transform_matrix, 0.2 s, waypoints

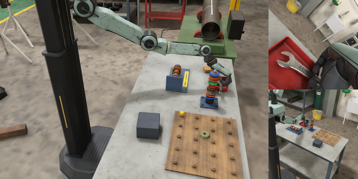R 881 117 15, 4 -22 -98, 100 -2 4, 5, tips 22 37 128, 24 71 131, 8 53 83, -13 49 73. Base. Camera 674 -1280 894, -21 80 -56, 97 24 -2
matrix: 0.025 0.999 0.037 0.881 0.976 -0.016 -0.219 0.117 -0.218 0.042 -0.975 0.015; gripper: 0.005; thumb: 0.022 0.037 0.128; index: 0.024 0.071 0.131; middle: 0.008 0.053 0.083; ring: -0.013 0.049 0.073
base: 0.000 0.000 0.000

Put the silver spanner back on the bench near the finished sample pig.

matrix: 0.024 0.999 0.037 0.881 0.976 -0.016 -0.219 0.117 -0.218 0.042 -0.975 0.023; gripper: 0.000; thumb: 0.022 0.041 0.127; index: 0.025 0.067 0.129
